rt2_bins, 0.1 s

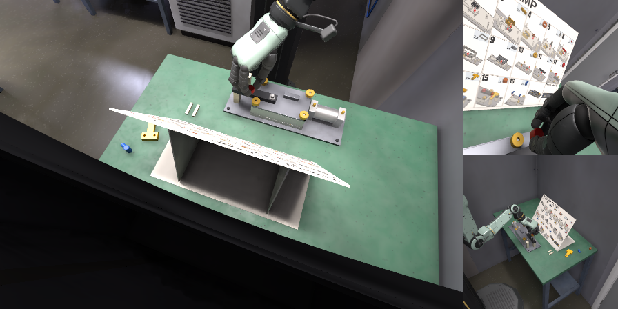R 514 45 937, 2 -3 -100, 72 -69 3, 12, tips 20 41 149, 31 72 150, 8 72 150, -14 51 68. Base. Camera 914 135 1405, -37 -14 -92, -33 94 -1

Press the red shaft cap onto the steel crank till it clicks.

0 125 138 127 128 128 131 254 128 128 128 128 128 128 128 128 128 128 128 128 128 128 128
